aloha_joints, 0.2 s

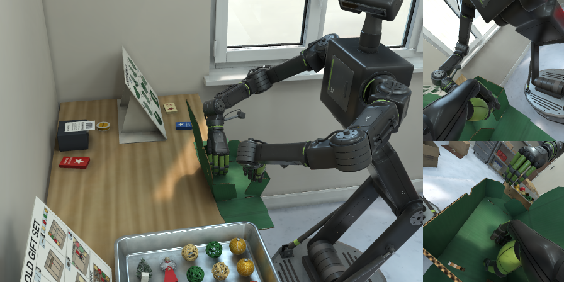R joints 50 31 -62 82 85 -65 -53, 473 -73 817, 0 0 -100, 1 100 0, 43, tips 15 18 124, 21 76 125, 4 75 125, -13 76 122, -28 78 110. L joints 88 47 -110 93 -41 61 87, 400 142 906, -7 -15 -99, 44 88 -17, 0, tips 14 -58 118, 22 -47 124, 4 -49 124, -13 -51 121, -28 -53 110. Torso joints 440. Base. Camera 806 1357 1791, -17 -85 -51, -98 19 2
[1.543, 0.828, -1.914, 1.623, -0.724, 1.073, 1.523, 0.00, 0.014, -0.058, 0.118, 0.022, -0.047, 0.124, 0.004, -0.049, 0.124, -0.013, -0.051, 0.121, -0.028, -0.053, 0.110, 0.869, 0.539, -1.079, 1.440, 1.482, -1.136, -0.928, 0.44, 0.015, 0.018, 0.124, 0.021, 0.076, 0.125, 0.004, 0.075, 0.125, -0.013, 0.076, 0.122, -0.028, 0.078, 0.110, 0.440, 0.000, 0.000, 0.000]

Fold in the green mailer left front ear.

[1.565, 0.798, -1.917, 1.610, -0.739, 1.113, 1.522, 0.00, 0.018, -0.070, 0.112, 0.020, -0.036, 0.119, 0.005, -0.044, 0.122, -0.013, -0.051, 0.122, -0.028, -0.053, 0.110, 0.854, 0.535, -1.084, 1.422, 1.480, -1.125, -0.949, 0.44, 0.014, 0.019, 0.124, 0.021, 0.078, 0.126, 0.004, 0.075, 0.125, -0.013, 0.076, 0.121, -0.028, 0.077, 0.110, 0.440, 0.000, 0.000, 0.000]
